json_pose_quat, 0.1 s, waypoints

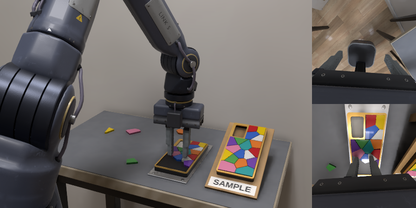R 237 -532 36, 0 0 -100, -65 -76 0, 26. L 446 -8 251, 0 0 -100, 0 -100 0, 110. Base. Camera -485 -191 437, 88 -35 -33, -37 -93 0
{"right": {"position": [0.237, -0.532, 0.036], "rotation": [0.001, -0.938, 0.346, 0.001], "gripper": 0.026}, "left": {"position": [0.446, -0.008, 0.251], "rotation": [0.001, -1.000, 0.000, 0.001], "gripper": 0.110}, "base": [0.000, 0.000, 0.000]}

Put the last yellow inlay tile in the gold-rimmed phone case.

{"right": {"position": [0.271, -0.517, 0.055], "gripper": 0.030}, "left": {"position": [0.446, -0.007, 0.251], "rotation": [0.000, -1.000, 0.000, 0.000]}}
